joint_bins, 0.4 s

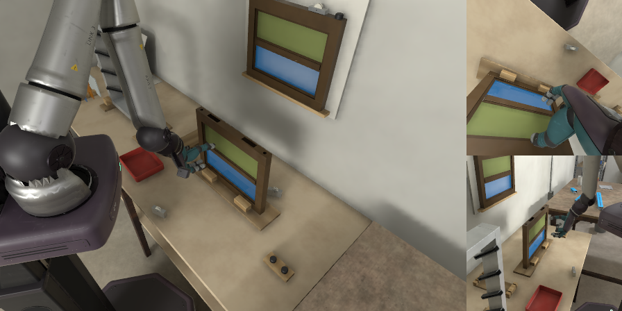R joints -54 46 -21 140 -25 -45 -130, 368 219 225, 81 47 -34, -44 11 -89, 69, tips 15 5 125, 24 89 125, 6 88 126, -10 40 66, -21 39 59. Torso joints 820. Camera 315 -446 845, 15 72 -68, 98 -20 0

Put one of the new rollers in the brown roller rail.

161 146 153 127 100 121 167 183 128 128 128 128 128 128 128 128 128 128 128 128 128 128 128 128
